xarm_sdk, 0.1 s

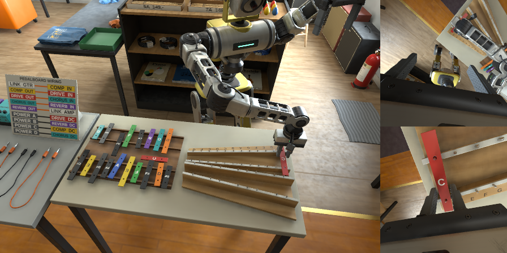R 465 37 52, 0 0 -100, -46 -89 0, 28. L 385 122 537, 0 0 -100, 0 -100 0, 110. Base. Camera 944 -542 852, -67 24 -70, 34 94 0
right.set_servo_cartesian([464.6, 36.8, 52.3, -179.8, 0.1, -27.3])
right.set_gripper_position(220)
left.set_servo_cartesian([384.5, 121.6, 537.1, 180.0, 0.0, 0.1])
left.set_gripper_position(850)
base.move(0.0, 0.0, 0.0)

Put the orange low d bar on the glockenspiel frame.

right.set_servo_cartesian([464.6, 36.8, 54.3, -179.8, 0.1, -27.3])
right.set_gripper_position(282)
base.move(-0.3, 0.0, 0.0)
